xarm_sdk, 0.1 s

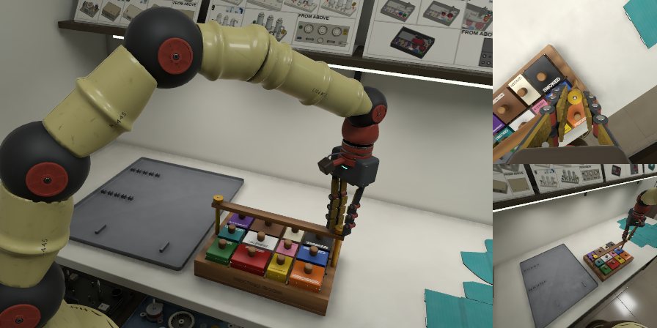R 641 -203 1038, 1 0 -100, -20 -98 0, 23. Base. Camera -55 -549 1545, 65 61 -45, 71 -70 6
arm.set_servo_cartesian([640.9, -203.2, 1038.4, -179.9, -0.3, -11.3])
arm.set_gripper_position(151)
base.move(0.0, 0.0, 0.0)

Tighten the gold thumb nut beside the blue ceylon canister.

arm.set_servo_cartesian([640.6, -203.9, 1038.7, -180.0, -0.2, -19.8])
arm.set_gripper_position(3)
base.move(0.1, -0.1, 0.0)
